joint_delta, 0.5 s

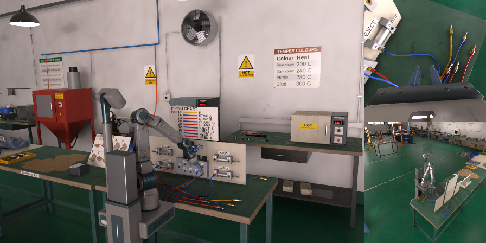R joints -67 15 -92 133 -7 23 44, 427 -188 978, 26 -43 -86, -86 -51 -1, 23. Torso joints 455. Base. Camera -1316 -1062 1625, 85 50 -16, 50 -87 -3

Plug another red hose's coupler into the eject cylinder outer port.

R603586545544573491592499 B500500500
